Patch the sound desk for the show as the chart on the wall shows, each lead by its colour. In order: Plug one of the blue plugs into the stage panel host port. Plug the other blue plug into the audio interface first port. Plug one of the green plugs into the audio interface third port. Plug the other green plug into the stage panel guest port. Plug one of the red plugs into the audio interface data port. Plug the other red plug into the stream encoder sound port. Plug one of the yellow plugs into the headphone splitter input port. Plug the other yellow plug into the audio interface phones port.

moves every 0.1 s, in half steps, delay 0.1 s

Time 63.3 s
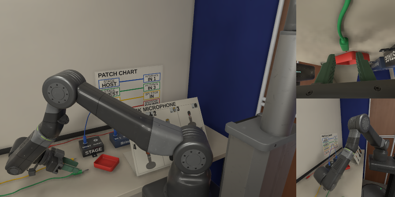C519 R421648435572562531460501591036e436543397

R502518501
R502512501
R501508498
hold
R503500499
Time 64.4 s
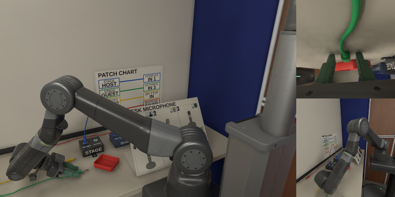C519 R421652435572561531459501591036e435546397

hold
hold
R502498501499500502482
hold
hold
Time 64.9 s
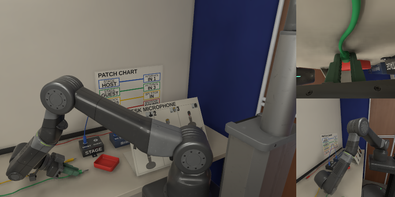C519 R421652435572562531459501591014e435546398

hold
R504494499
R504486499499500502500
R506474502499500504500
R508462507498500506500
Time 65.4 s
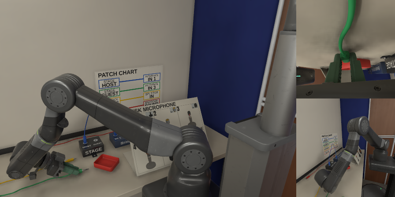C519 R421649435571563531459501591014e436543398

R513454511497500509500
R518452516496500513500
R521454526492500518500
R522456535490498522500
R527456545489498526500
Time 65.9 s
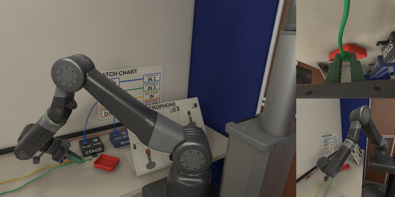C519 R425637441561574527459501591014e447526402

R531458551488498530500
R531458551485498531500
R531458546486498529500
R533460547488496530500
R534464549488496530500
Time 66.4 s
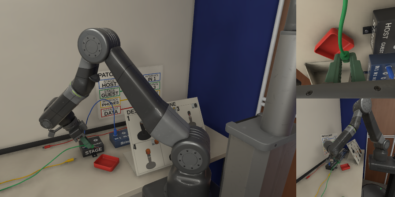C519 R433627455537591518456501590014e466508411

R538470551487498527500
R542476550487498525500
R545478549487496525500
R547480549487496525500
R549484548490496524500
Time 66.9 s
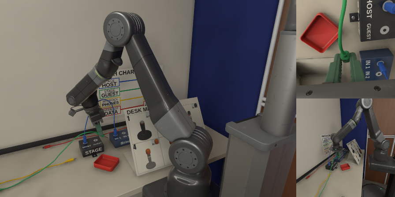C519 R444621469513599506454501589014e483498419

R549484548490496524500
R552488547487498525500
R552490547485498525500
R553494543485498525500
R557498538487500527500
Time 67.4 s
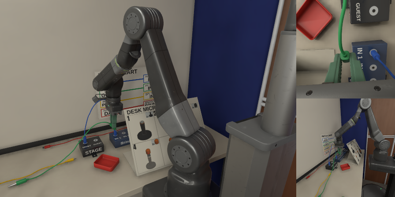C519 R458618482490599494451501587014e497495428

R554500539486500529500
R550500544484500528500
R542504550484500528500
R536508550484500528500
R531510553484500528500
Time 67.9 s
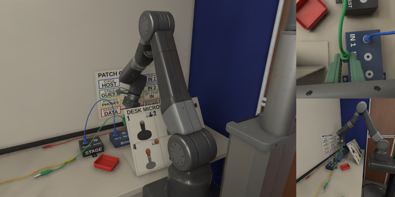C519 R470620494464591480451500587014e507499443

R526510555484500528500
R519514555487500525500
R514518551491500520500
R509520543494500513500
R506520534
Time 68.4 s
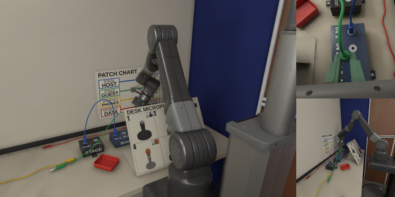C519 R475624509447579470451500587014e512511461

R504522520499500502500
R502520511
R501516504
R500510500
hold
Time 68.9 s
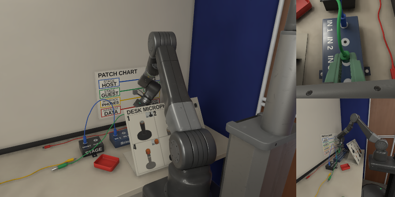C519 R476629513446579470451500587014e512515465

hold
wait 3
R497498497
hold
hold
hold
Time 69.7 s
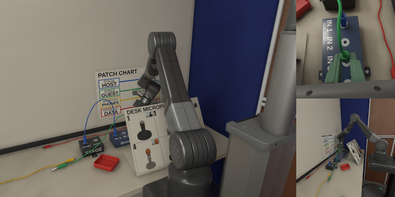C519 R475629513446579470451500587014e512515465

R503502497
R505504497
R503504497
R501504498
R499504497
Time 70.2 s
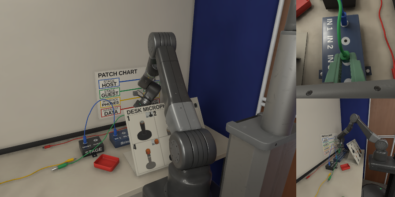C519 R476631512446579470451500587014e512516466

R499504497
R501504498
R501504498
R501506498
R501506498
